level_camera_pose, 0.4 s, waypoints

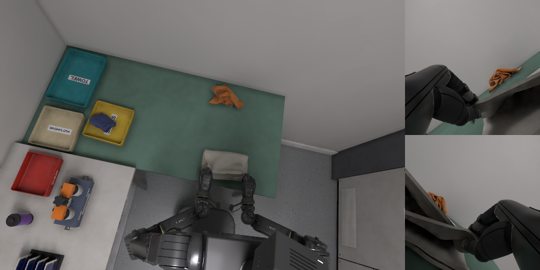R 341 1171 154, 3 67 74, 8 -74 67, 0, tips 14 36 103, 17 49 106, 2 48 106, -11 41 103, -23 44 92. L 159 1142 177, 14 70 70, -7 72 -69, 0, tips 9 -34 104, 16 -41 105, 4 -43 106, -10 -38 103, -23 -40 92. Base. Camera 1213, 10 95 30, 99 -11 0
R585793289503567574508426567000t500500500i500500500m500500500r500500500l500500500 L540786294514570570493572431000t500500500i500500500m500500500r500500500l500500500 B500500500

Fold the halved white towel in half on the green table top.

Rt501515493i500489495m501493497r500501500 L539792292514567573494574433000t506477490i500512495m500508496
